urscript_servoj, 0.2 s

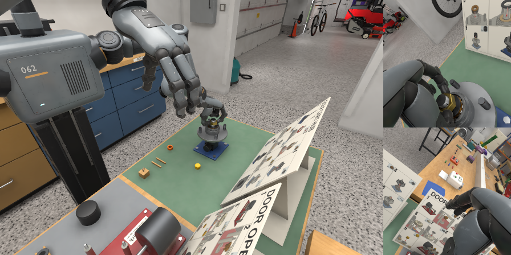R joints 99 39 -53 73 -114 95 -130, 609 21 405, 0 0 -100, 100 0 0, 96, tips 17 -13 122, 29 106 123, 6 107 125, -18 107 121. L joints 58 85 -72 129 54 -98 132, 505 348 126, 1 2 -100, -31 -95 -2, 12, tips 16 -27 107, 26 -65 109, 6 -45 64, -13 -42 57. Torso joints 682. Camera 843 -201 554, -52 64 -57, 78 63 0
servoj([1.7218, 0.6755, -0.9170, 1.2688, -1.9868, 1.6545, -2.2687]) # right
rq_move(0) # right
set_thumb([0.017, -0.013, 0.122]) # right
set_index([0.029, 0.106, 0.123]) # right
set_middle([0.006, 0.107, 0.125]) # right
set_ring([-0.018, 0.107, 0.121]) # right
servoj([1.0083, 1.4898, -1.2535, 2.2440, 0.9338, -1.7179, 2.2952]) # left
rq_move(224) # left
set_thumb([0.016, -0.027, 0.107]) # left
set_index([0.026, -0.065, 0.109]) # left
set_middle([0.006, -0.045, 0.064]) # left
set_ring([-0.013, -0.042, 0.057]) # left
set_torso([0.682])

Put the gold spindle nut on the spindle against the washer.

servoj([1.7213, 0.6752, -0.9171, 1.2660, -1.9868, 1.6533, -2.2709]) # right
servoj([1.0105, 1.4881, -1.2515, 2.2434, 0.9361, -1.7210, 2.2929]) # left
rq_move(255) # left
set_thumb([0.017, -0.029, 0.106]) # left
set_index([0.025, -0.058, 0.107]) # left
